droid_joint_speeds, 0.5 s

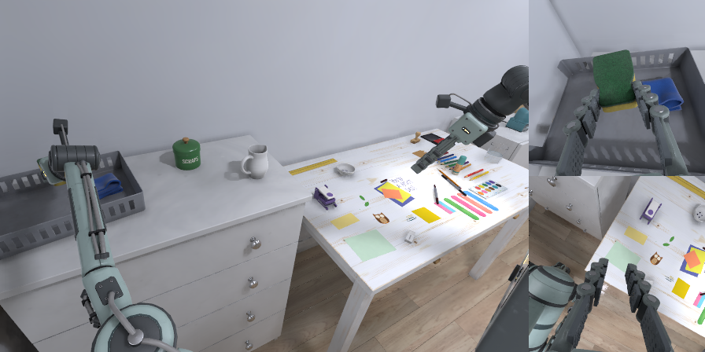R joints 150 61 -104 110 -62 96 -147, 449 -237 187, 39 13 -91, 32 -95 0, 28. L joints 112 48 -100 45 80 -49 -161, 834 560 132, 80 25 -54, 30 -95 0, 47. Torso joints 279. Camera 113 425 542, 71 -42 -57, -47 -88 6

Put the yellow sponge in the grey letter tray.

[0.00, 0.00, 0.00, 0.00, 0.00, 0.00, 0.00, 0.76, -0.22, -0.08, 0.04, -0.36, 0.18, 0.06, -0.24, 0.61, -0.002]
